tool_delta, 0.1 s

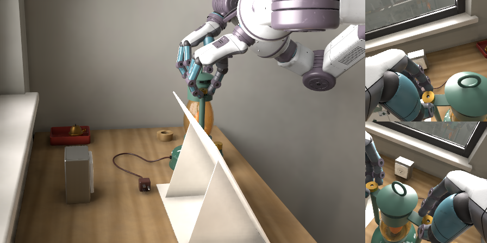R 59 337 1517, 8 96 -27, -96 0 -27, 17, tips 21 39 153, 34 73 154, 9 79 155. L 71 340 1357, -11 96 24, 91 1 41, 19, tips 22 -39 152, 34 -79 155, 9 -77 153. Base. Camera 598, 1 30 95, 100 -3 0

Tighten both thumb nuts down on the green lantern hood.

R501502501490499534484t501508498i499498499m499493498 L499497500488501541483t501493498i499506499m500502499 B500500500
